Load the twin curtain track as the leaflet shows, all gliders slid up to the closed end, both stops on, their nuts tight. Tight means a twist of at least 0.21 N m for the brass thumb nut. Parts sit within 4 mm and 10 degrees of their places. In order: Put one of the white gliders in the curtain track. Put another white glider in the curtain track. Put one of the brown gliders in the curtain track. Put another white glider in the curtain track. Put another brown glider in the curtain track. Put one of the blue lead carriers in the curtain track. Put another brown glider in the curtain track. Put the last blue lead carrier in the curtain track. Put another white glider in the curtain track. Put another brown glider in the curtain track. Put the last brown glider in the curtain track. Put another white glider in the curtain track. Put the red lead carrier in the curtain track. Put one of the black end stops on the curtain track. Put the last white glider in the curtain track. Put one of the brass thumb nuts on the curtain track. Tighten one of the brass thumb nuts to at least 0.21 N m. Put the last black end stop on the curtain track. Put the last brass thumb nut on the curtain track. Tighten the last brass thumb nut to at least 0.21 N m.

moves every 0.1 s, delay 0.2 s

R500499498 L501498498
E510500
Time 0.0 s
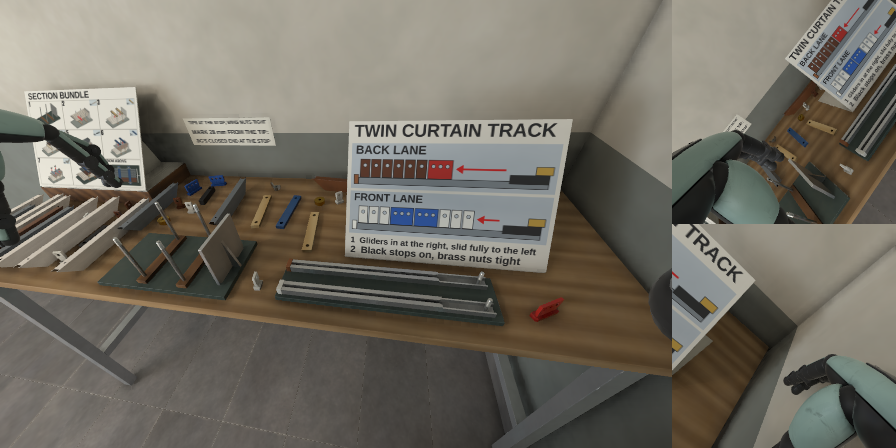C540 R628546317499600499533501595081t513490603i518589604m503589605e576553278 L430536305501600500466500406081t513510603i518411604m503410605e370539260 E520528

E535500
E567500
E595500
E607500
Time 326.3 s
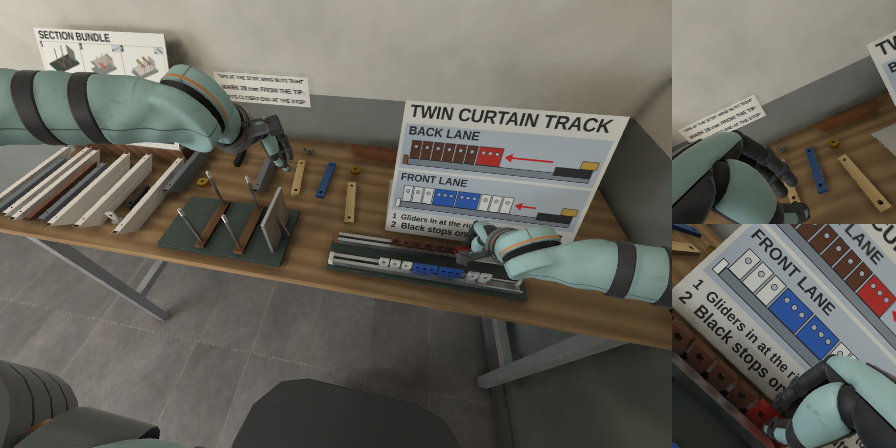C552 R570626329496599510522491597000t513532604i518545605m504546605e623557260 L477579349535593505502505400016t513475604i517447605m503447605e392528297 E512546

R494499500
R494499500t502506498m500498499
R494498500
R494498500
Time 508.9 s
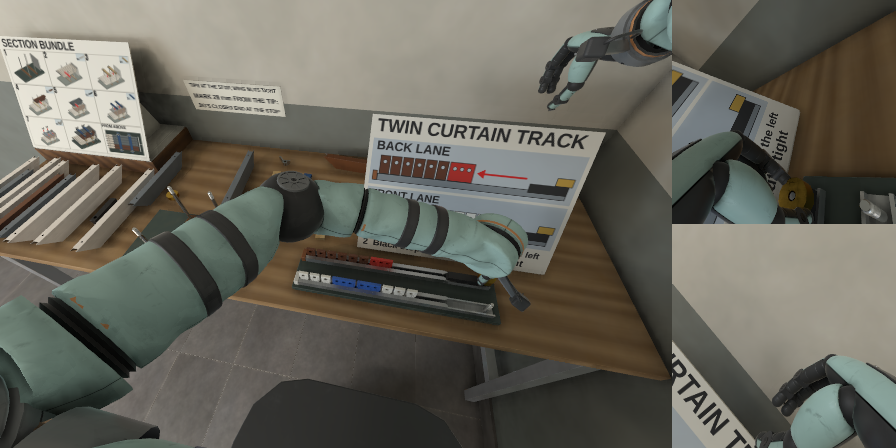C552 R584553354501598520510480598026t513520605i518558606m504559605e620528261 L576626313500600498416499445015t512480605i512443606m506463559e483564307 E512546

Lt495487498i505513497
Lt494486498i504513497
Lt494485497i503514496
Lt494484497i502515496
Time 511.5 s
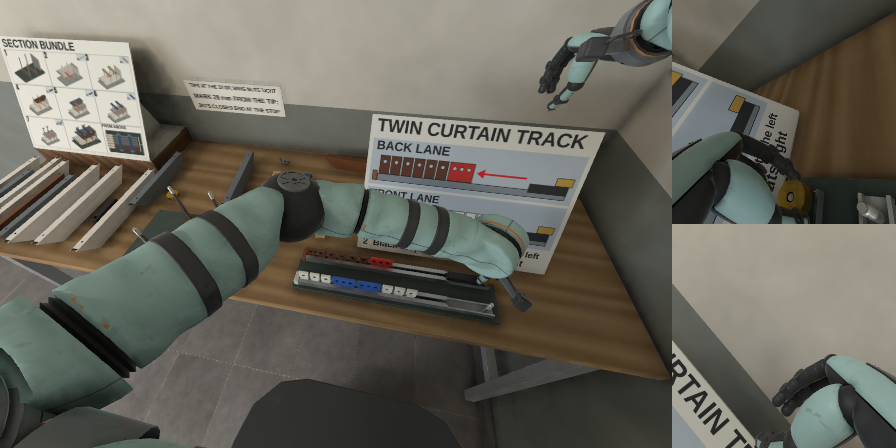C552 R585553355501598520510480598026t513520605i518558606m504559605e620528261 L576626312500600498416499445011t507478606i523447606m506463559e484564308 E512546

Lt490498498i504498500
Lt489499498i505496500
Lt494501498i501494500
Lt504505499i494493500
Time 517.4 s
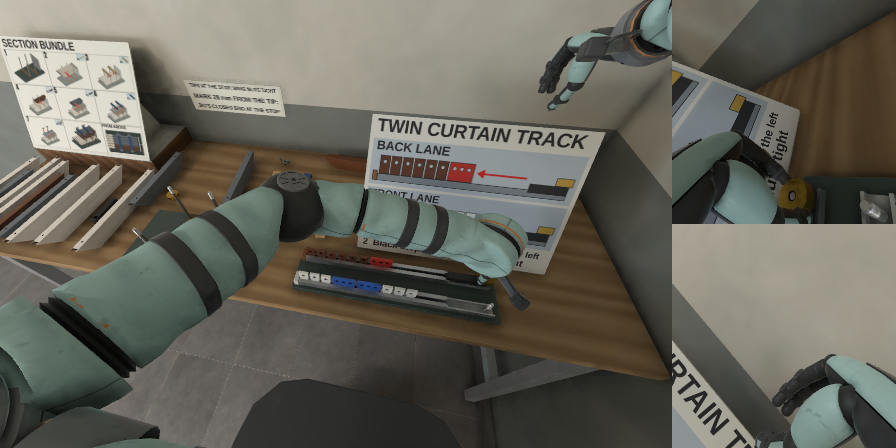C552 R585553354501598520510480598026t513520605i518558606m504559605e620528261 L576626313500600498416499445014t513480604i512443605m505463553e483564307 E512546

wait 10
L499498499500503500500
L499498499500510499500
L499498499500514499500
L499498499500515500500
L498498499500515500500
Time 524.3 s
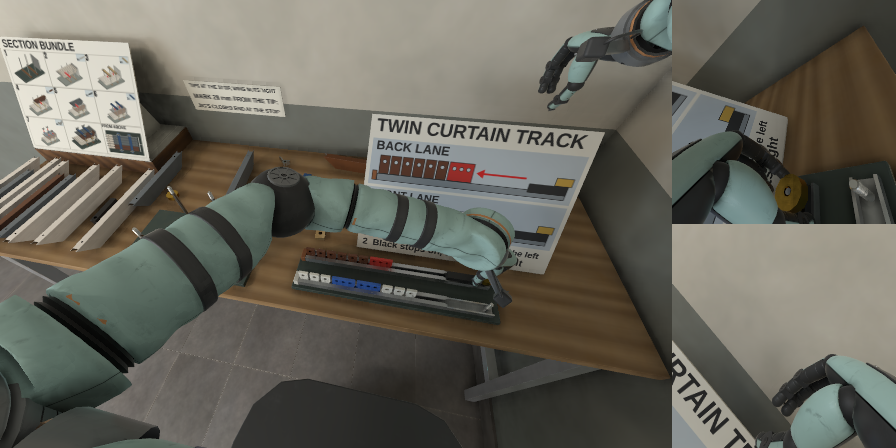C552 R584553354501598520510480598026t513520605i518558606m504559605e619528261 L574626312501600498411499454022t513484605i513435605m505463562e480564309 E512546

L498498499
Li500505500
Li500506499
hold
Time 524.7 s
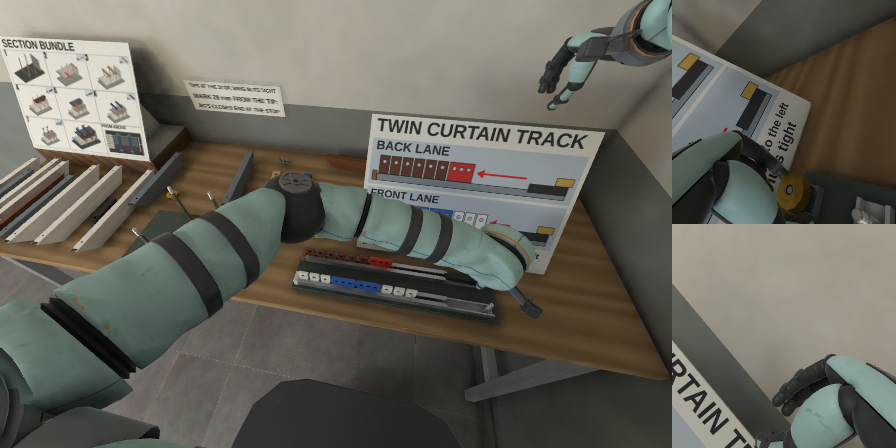C552 R584553354501598520510480598026t513520605i518558606m504559605e619528261 L574626312501600499427500432022t513484605i513435605m505463562e484564307 E512546

L497499499i500506499
Li500506499
hold
Li500507499
hold
Lt500497500i500503500
Lt500495500i500501500
L498498499t500495500i500501500
Lt500495500i500501500
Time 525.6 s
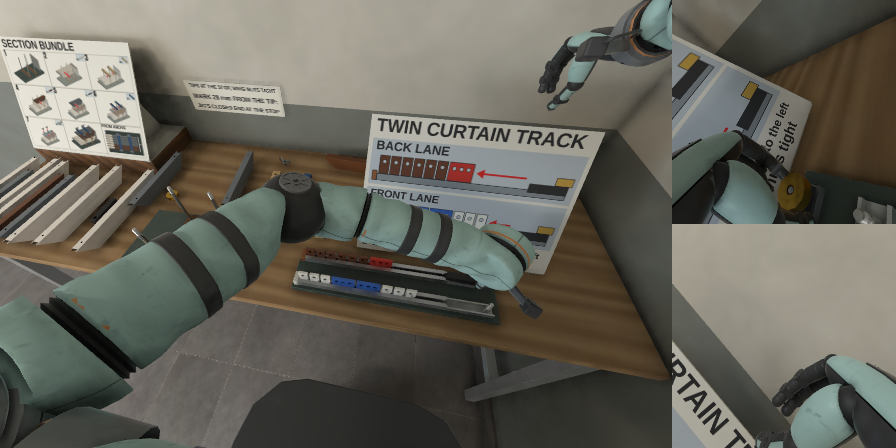C552 R584553354501598520510480598026t513520605i518558606m504559605e619528261 L574626312501600499427500432021t513483605i513435605m505463562e484564307 E512546

L499499499t500495500i500501500
Lt500496500
Lt500496500i500501500
Lt500499500i500502500
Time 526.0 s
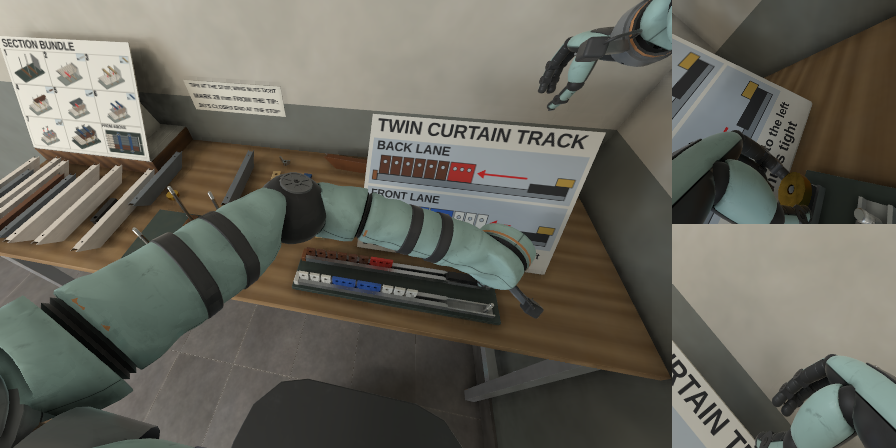C552 R584553354501598520510480598026t513520605i518558606m504559605e620528261 L575626312501600499427500432015t513477605i513434605m505463562e484564307 E512546

Lt500495498i500507499m500500499
Lt501491497i501511498m500500497
Lt501490497i501512498
Lm500500497
Lt501490497m500500497
Li501512498
Lm500500497
Lt501490497
Lm500500498
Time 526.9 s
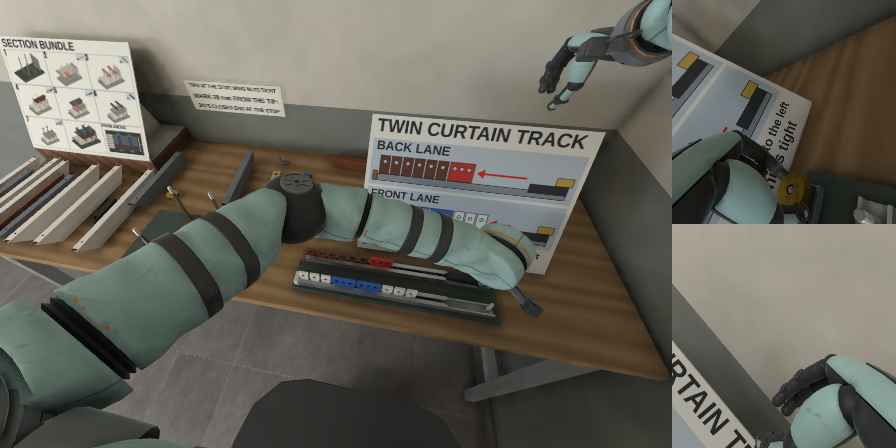C552 R584553354501598520510480598026t513520605i518558606m504559605e620528261 L574626312501600499427500432013t512475604i512436605m505463556e484564306 E512546

Lm500500498
hold
hold
Lm500499499
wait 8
L498498499500507500500
L498498499500519500500
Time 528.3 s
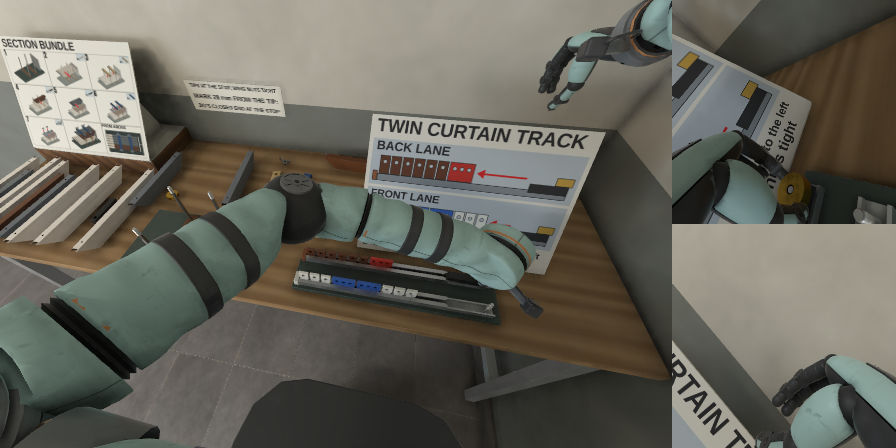C552 R584553354501598520510480598026t513520605i518558606m504559605e620528261 L574626312501600499427500432013t512475604i512436605m505462553e484564306 E512546

L498498499500527500500
L498498499500530500500
L499498499499531500500
L499498499499531499500
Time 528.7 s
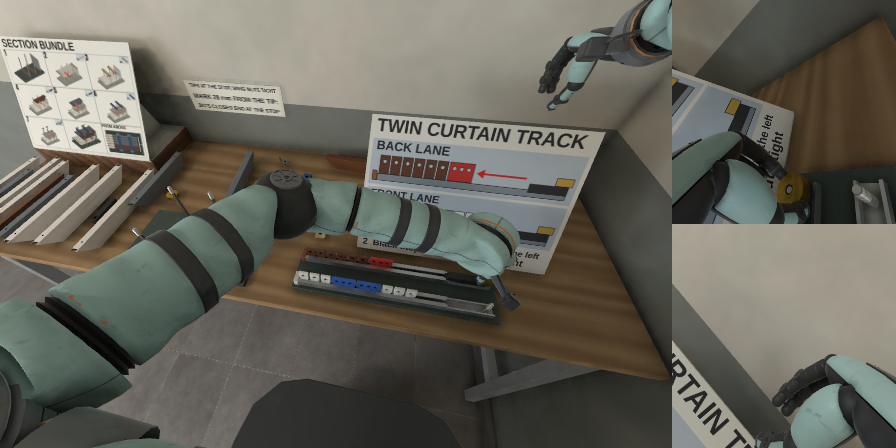C552 R584553354501598520510480598026t513520605i518558606m504559605e620528261 L574627312500600499410499456012t514474604i512436605m505462553e481565308 E512546

L499498499500531499500t497492497i503512498
L498498499500531500500
L498498500500531500500t494491497
L498498500500524499500
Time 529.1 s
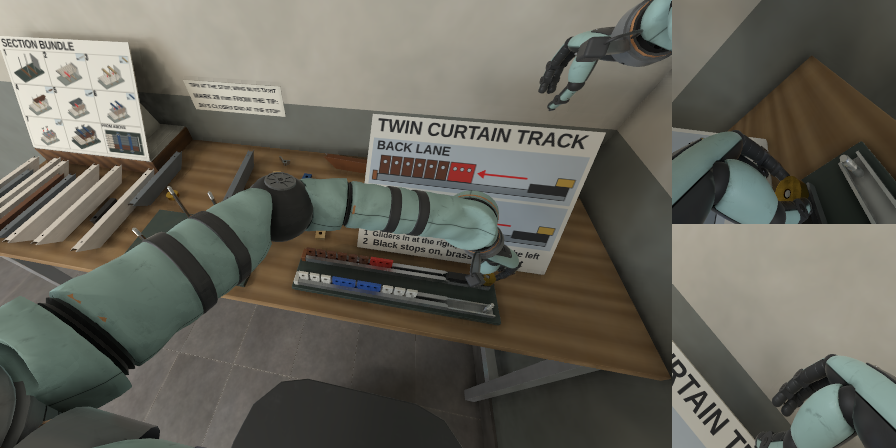C552 R585553354501598520510480598026t513520605i518558606m504559605e620528261 L574626312499600498400500502011t516474604i513438605m505462553e479567309 E512546

L498499501500512499500
hold
hold
hold
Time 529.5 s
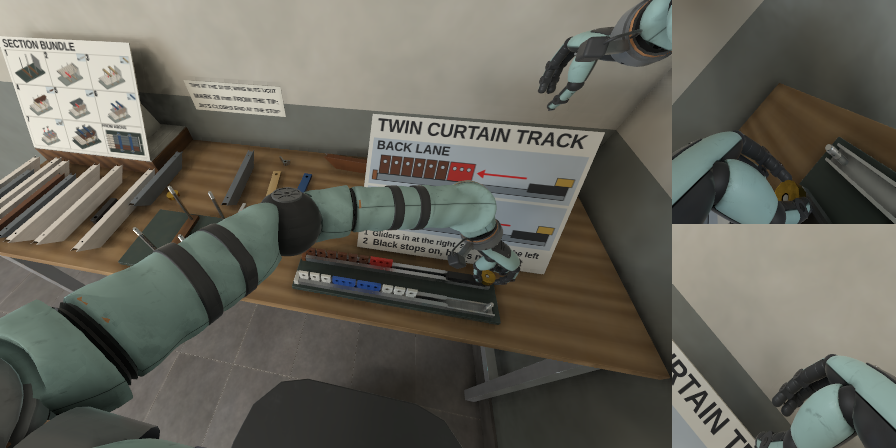C552 R585553355501598520510480598026t513520605i518558606m504559605e620528261 L574627312500600497404501529010t517473603i513440605m505462553e482571306 E512546

L499499499500500500500t496496499i500504499
Lt500499500i500499500
Lt500501500
Lt500501500i500498500
Lt499502500i500498500
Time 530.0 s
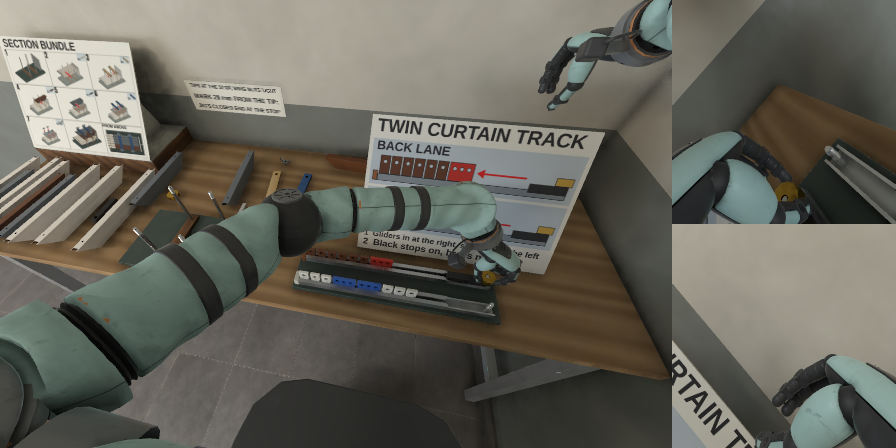C552 R585553355501598520510480598026t513520605i518558606m504559605e620528261 L575627311501600497404501529011t517474604i513439605m505462553e482571306 E512546

Li500498500
L498498500t499501500i500499500
Li500501500
Li500503500
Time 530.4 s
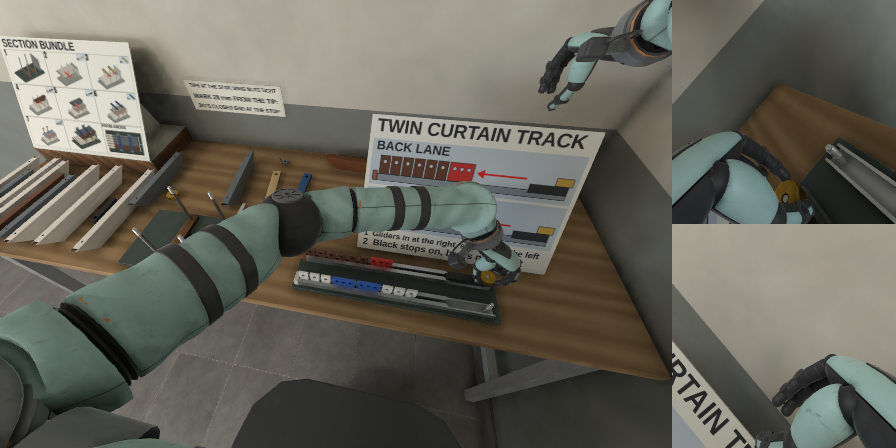C552 R585553354501598520510480598026t513520605i518558606m504559605e620528261 L574627311500600497404501529014t517476604i513437605m505462553e482571306 E512546

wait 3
Lt499500499
Li500502500
hold
Lt499500500
hold
hold
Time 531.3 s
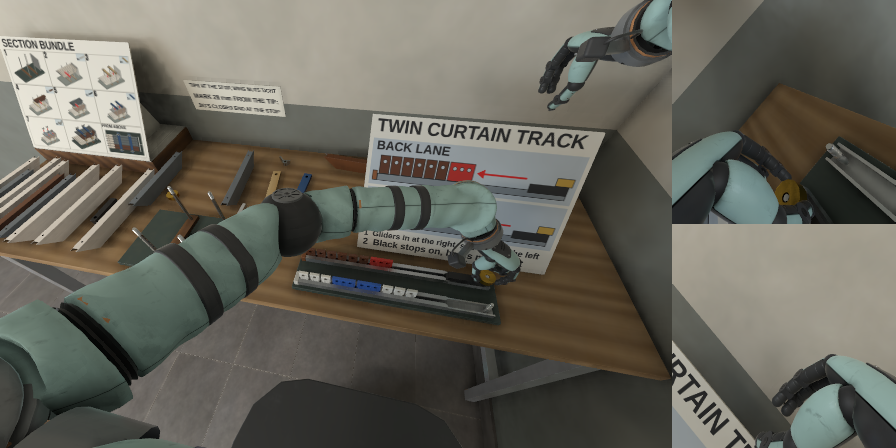C552 R584553354501598520510480598026t513520605i518558606m504559605e620528261 L574627311500600497404501529014t517477603i513439605m505462553e482571306 E512546

L498498499500493500500i500503499
L497498499500481500500t499499500
L497498499500472500500t500499500
L497498500500470500500
L497498500500470500500
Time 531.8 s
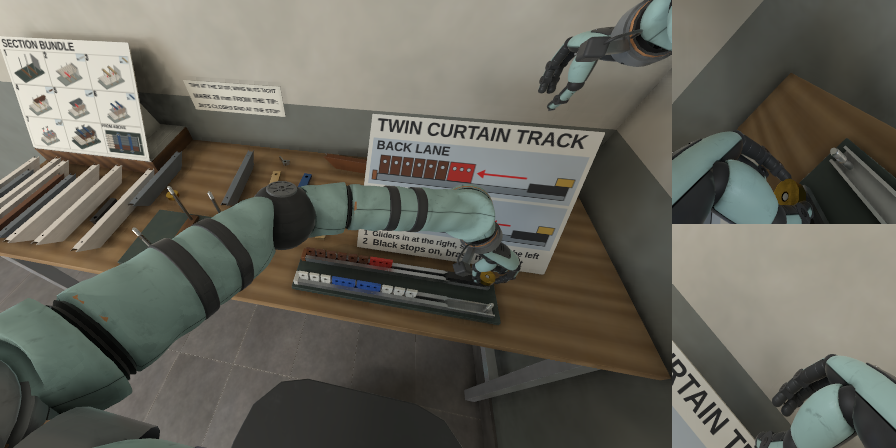C552 R584553354501598520510480598026t513520605i518558606m504559605e619528261 L574627311500600497401501510014t516477603i513438605m505462553e480569308 E512546

L497499500500469500500i500505500
L497499501501469500500
L496499502501469500500i500507499
L495499503501468500500
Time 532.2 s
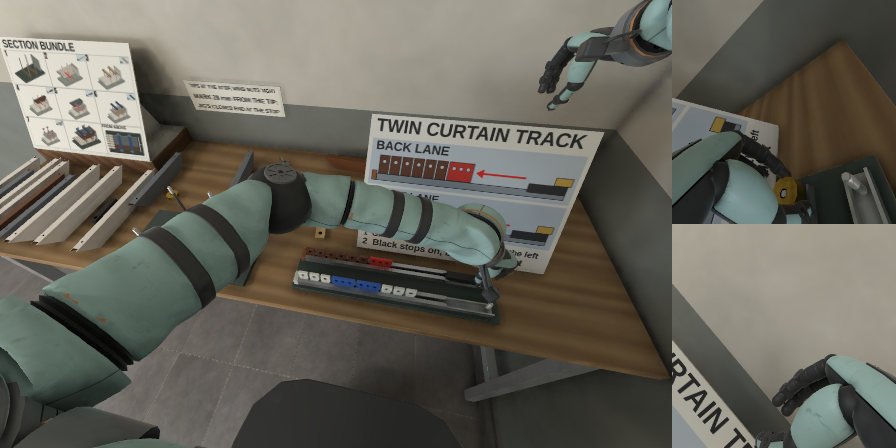C552 R584553355501598520510480598026t513520605i518558606m504559605e619528261 L574627311502600497408500460014t516476603i515437605m505462553e480563310 E512546

L498498501500512500500i499508499
Li497509498
L496498502i498508499
Li498508498
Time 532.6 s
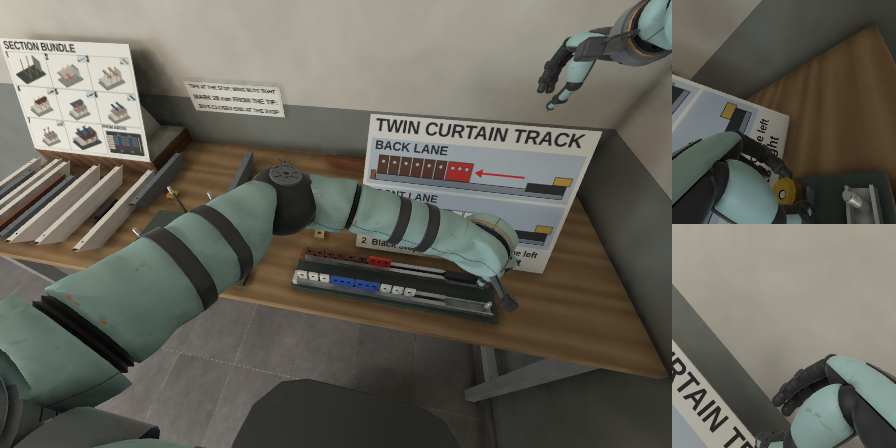C552 R584553355501598520510480598026t513520605i518558606m504559605e619528262 L574626311502600497408500460013t516476603i515438605m505462553e480563310 E512546

Li498509498
L497499500501503500500i498510498
L496499501500511500500i499510498
L496498502500517500500
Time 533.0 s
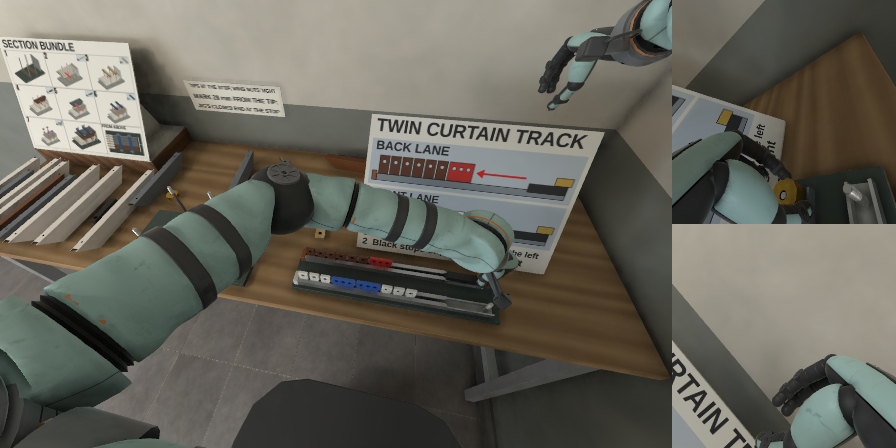C552 R584553354501598520510480597026t513520605i518558606m504559605e619528261 L574626310502600497408501461014t516476603i513438605m505462553e480563310 E512546

L496498501500519500500i500510498
L497498500500519500500i501510498
L497498499500519500500i501511498
L497498499500515499500
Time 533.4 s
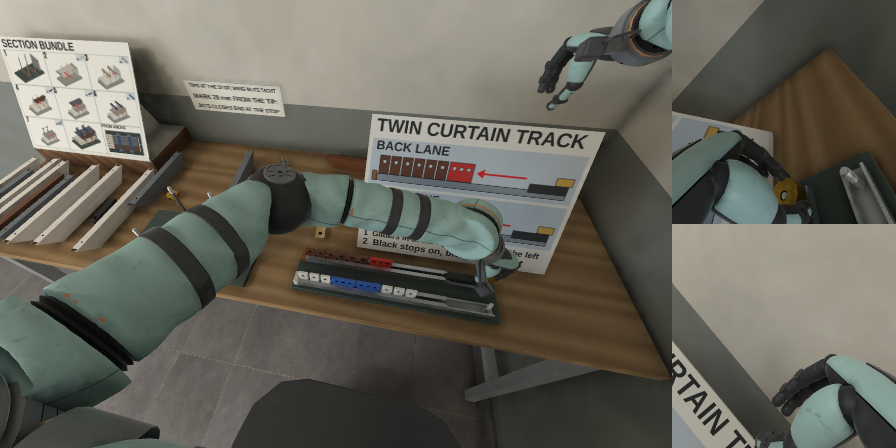C552 R584553354501598520510480598026t513520605i518558606m504559605e619528261 L574626311501600497401500485013t516476603i512438605m505462553e479564310 E512546

Li502511498
hold
hold
L498498498t496499501i500501500m500501510
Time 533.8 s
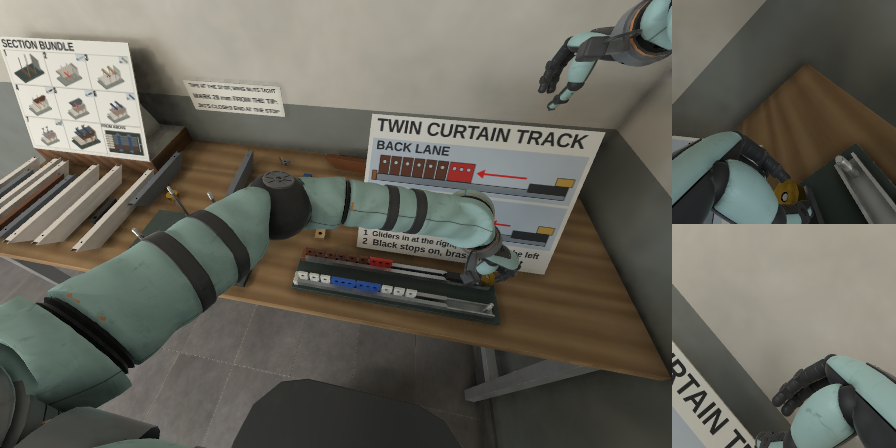C552 R584553354501598520510480598026t513520605i518558606m504559605e619528261 L574626311501600496400501501013t516476603i512440605m505462553e478566309 E512546

Li500499500
Li500499501
Lt499497500i501499500
L499499499t500497500
L500499499t500496500
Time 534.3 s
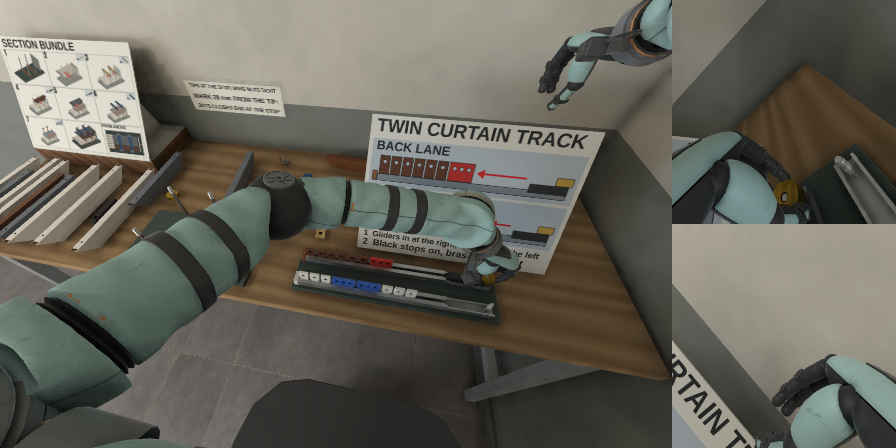C552 R584553354501598520510480598026t513520605i518558606m504559605e620528261 L574626311501600496400501501013t513475604i512437605m505463562e479566309 E512546

Lt500499500i500503500m500500499
Lt500495498i500507499m500500497
Lt500493498i500508499
Lm500500497
Lt501492498i501507499m500500497
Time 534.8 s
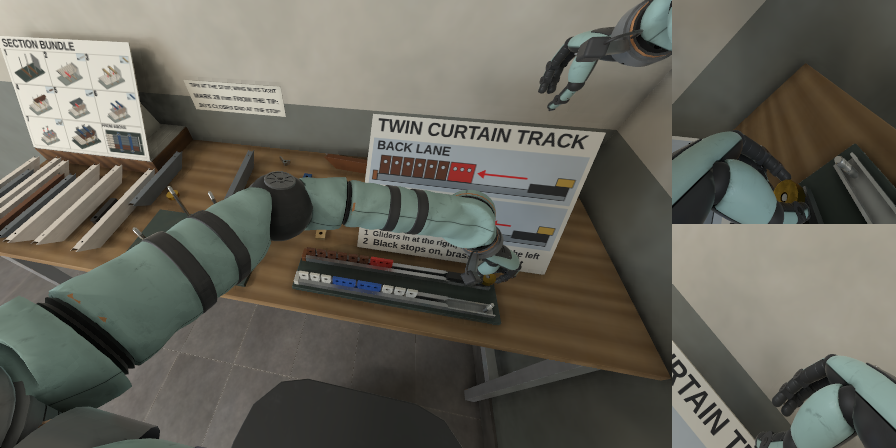C552 R585553354501598520510480598026t513520605i518558606m504559605e620528261 L575626311501600496400501501011t513474604i513439605m505463561e479566309 E512546

Li501507499
Li501508499m500500497
Lt501491498
Lm500500497
Li501509498
Lt500490497m500500498
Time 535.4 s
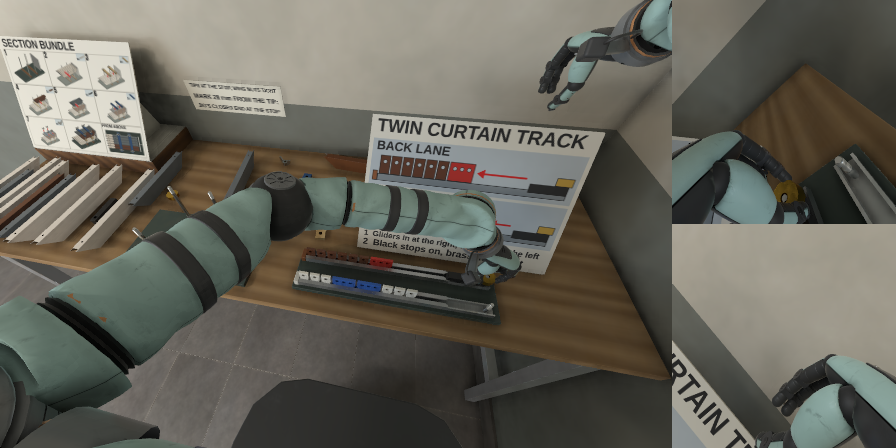C552 R585553354501598520510480598026t513520605i518558606m504559605e620528261 L575626311501600496400501501010t513474604i513440605m506463556e479566309 E512546

Lm500499498
hold
Li501509498
hold
Lt501489497i501510498
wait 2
L498498499500506500500i501511497
L498498499500515500500t500488496
L498499499500521500500
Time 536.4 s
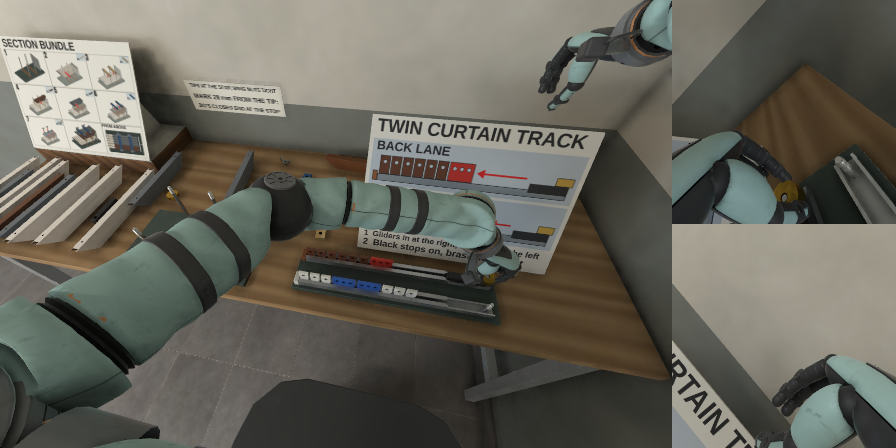C552 R585553354501598520510480598026t513520605i518558606m504559605e620528261 L575626311501600496400501501010t513474604i513440605m506462553e479566309 E512546

L498498498500518500500
L498498498500509500500t498490497
hold
Lt499490497
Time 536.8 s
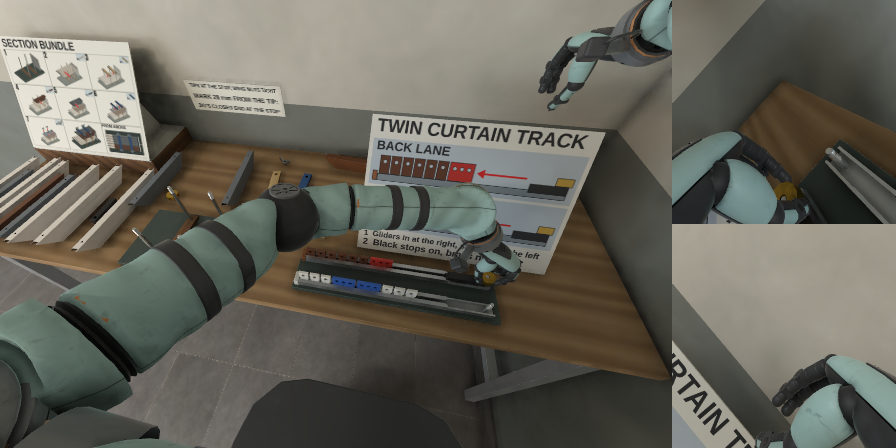C552 R585553354501598520510480598026t513520605i518558606m504559605e620528261 L574627310500600496404501527008t515472604i513442605m506462553e481570307 E512546

hold
L499499499500500500500t499495498i500504499
Lt500501500i500499500
L499498500
Lt500502500i500498500
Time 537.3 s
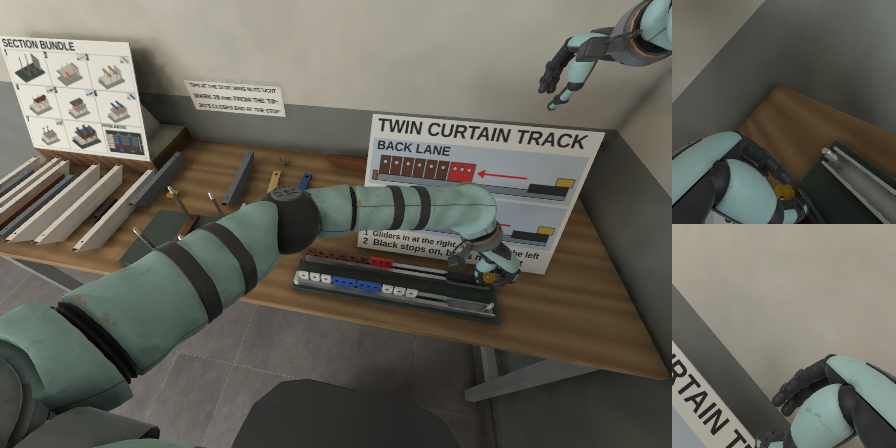C552 R585553355501598520510480598026t513520605i518558606m504559605e620528261 L574627310500600496404501529007t514472604i513444604m506462553e482570306 E512546

Lt500502500i500498500
Lt500503500i500497500
Lt499504500i500495500
hold
Lt499505500i500498500m500501502
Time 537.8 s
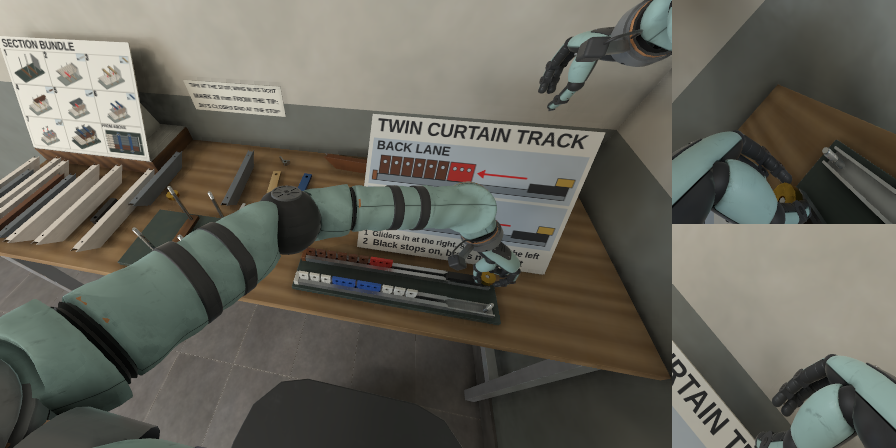C552 R585553354501598520510480598026t513520605i518558606m504559605e620528261 L574627310500600496404501529013t514476604i513439604m506462553e482570306 E512546

Lt499506501i499500501m500501505
hold
Lm500500505
Lt499502500m500500505
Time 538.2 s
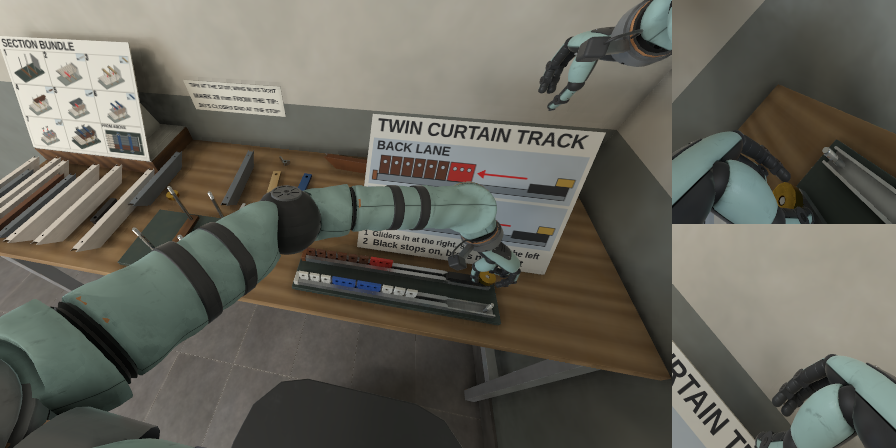C552 R585553354501598520510480598026t513520605i518558606m504559605e620528261 L574627310500600496404501529019t513482605i513437605m506463557e482570306 E512546

hold
hold
hold
Lm500500501
hold
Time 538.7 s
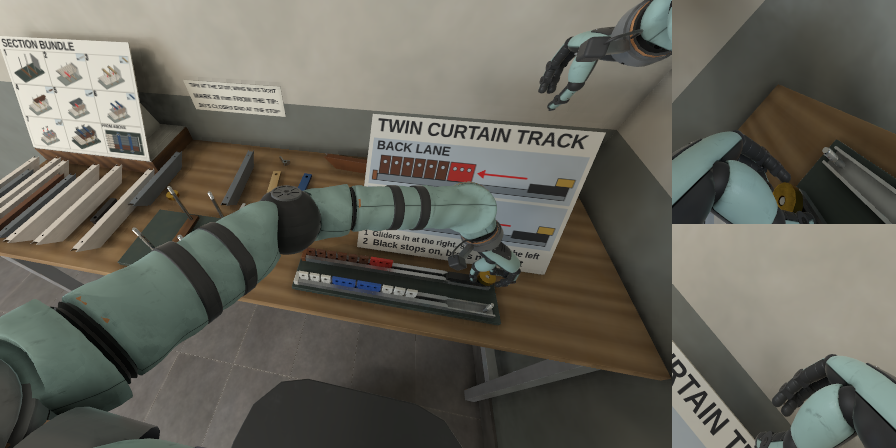C552 R585553354501598520510480598026t513520605i518558606m504559605e620528261 L574627310500600496404501529021t513484605i512437605m506463562e482570306 E512546

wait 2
L498498499500495500500
L498498500500485500500
L498498501500479500500
L497499501500477500500
L497499501500476500500
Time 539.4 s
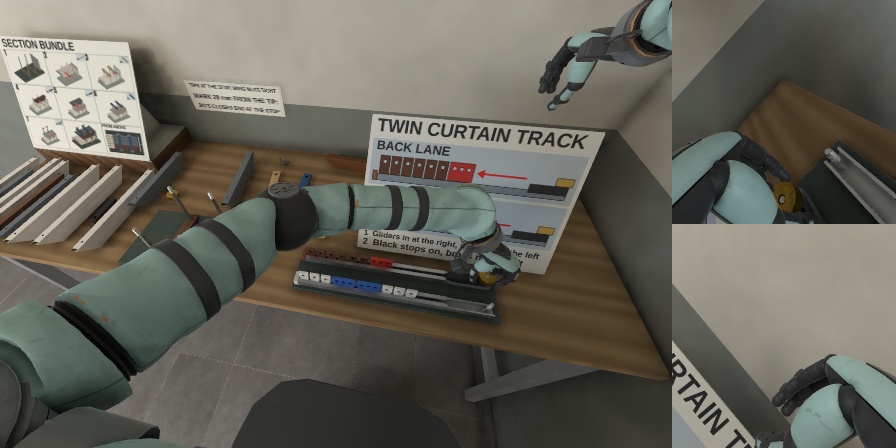C552 R584553354501598520510480598026t513520605i518558606m504559605e620528261 L574627311500600496401500514021t513484605i512437605m506463562e479568309 E512546

L498498500500477500500
L498498501500477500500
L497498502501476500500i500503500
L496499502501476500500i499504500
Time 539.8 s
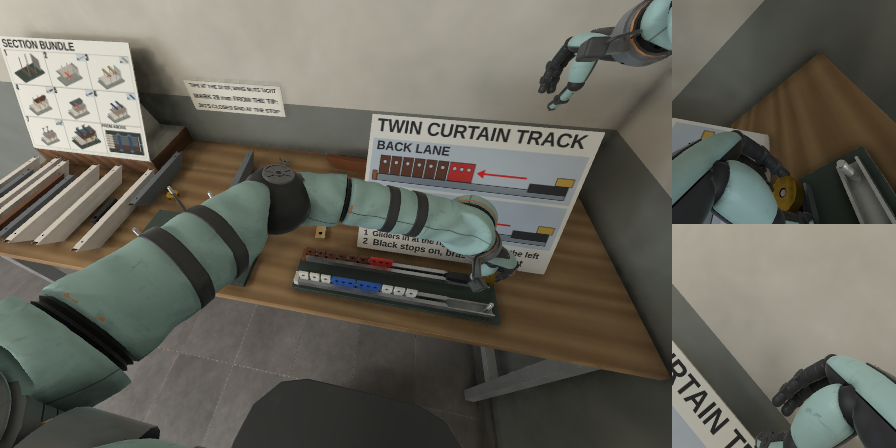C552 R585553354501598520510480598026t513520605i518558606m504559605e620528261 L574627311501600496401500484022t513484605i513435606m506463562e479563310 E512546

L498498500500509500500
Li498505499
Li499506499
Li500505499
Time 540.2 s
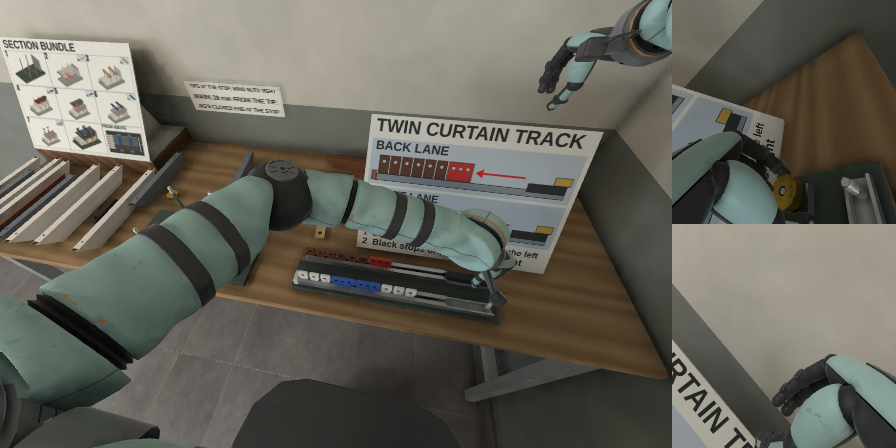C552 R584553355501598520510480598026t513520605i518558606m504559605e619528262 L573627311501600496405500469022t513484605i513435606m506463562e479562311 E512546

L498498499500500500500i500506499
L498498500500504500500
L498498500500512500500
L498498500500517500500
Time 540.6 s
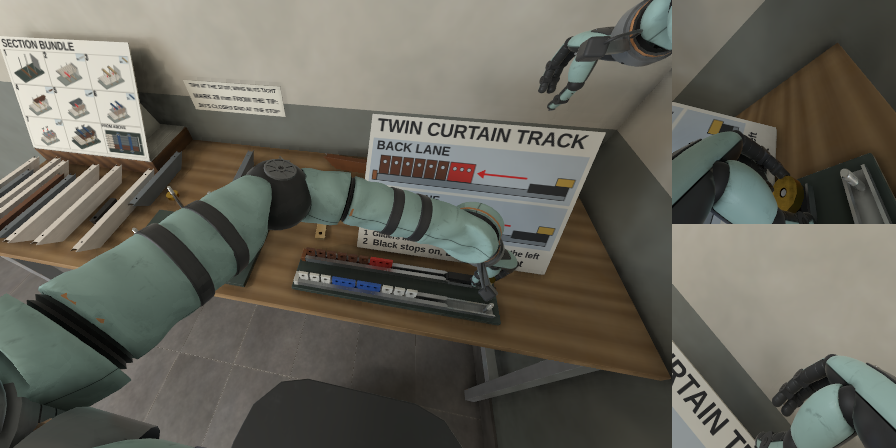C552 R584553354501598520510480598026t513520605i518558606m504559605e619528261 L574627311502600496403501475021t513484605i512436605m506463562e479562310 E512546

L498498499500519500500i500505499
L498498499499520500500
L498499498499520499500
L498499498500515499500i501505500
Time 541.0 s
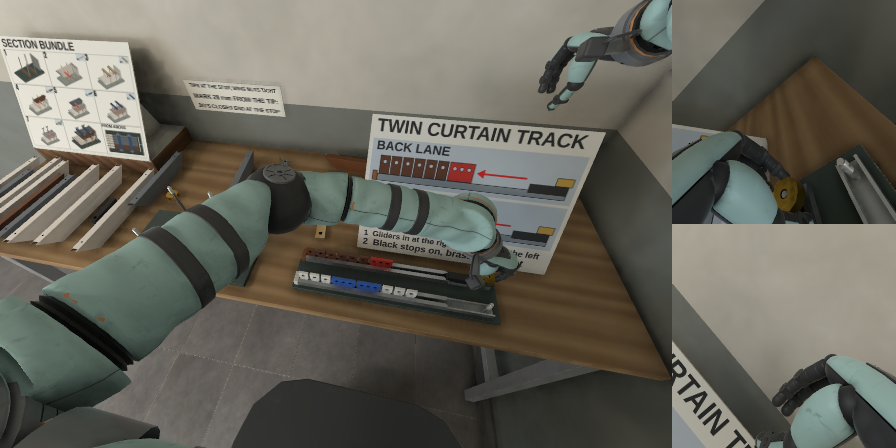C552 R584553354501598520510480598026t513520605i518558606m504559605e620528261 L574627311500600496400500497021t513484605i512437605m506463562e479564310 E512546

L498498499500507500500
L498498499500502500500
hold
hold
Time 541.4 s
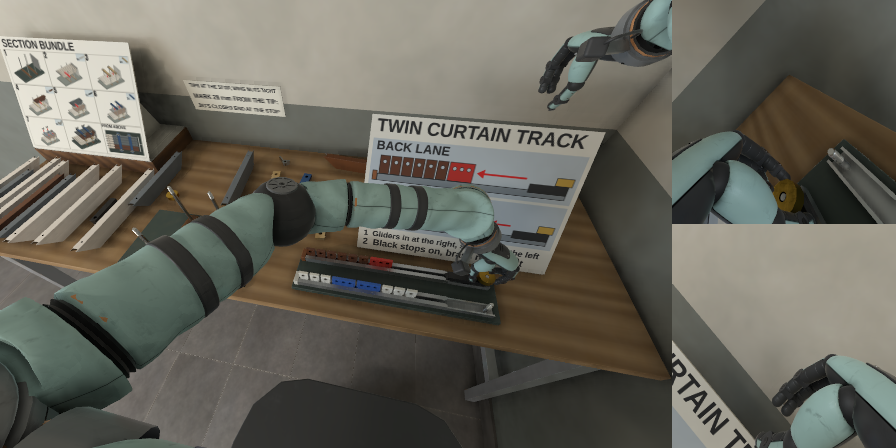C552 R584553354501598520510480598026t513520605i518558606m504559605e620528261 L574627311500600495402501518020t513484605i512438605m506463562e480568308 E512546

Lt500495500i500502500
Li500501500
L499498498t500494500
Lt500495500
Lt500495500
